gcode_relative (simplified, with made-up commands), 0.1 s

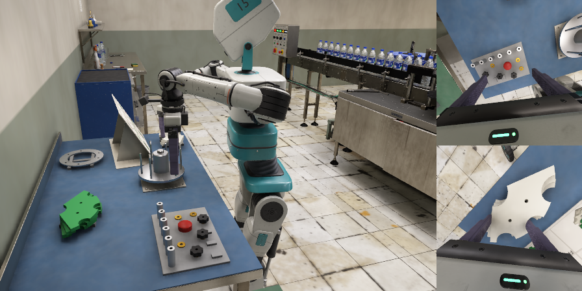R 414 -451 55, -1 0 -100, 66 75 -1, 97. L 360 387 255, 0 0 -100, 0 -100 0, 128. Base. Camera 324 1375 699, -9 -92 -37, -100 10 1

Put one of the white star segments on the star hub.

T1 G91 G1 X-1.1 Y9.0 Z14.1 A-0.1 B0.1 C0.5 S87.2
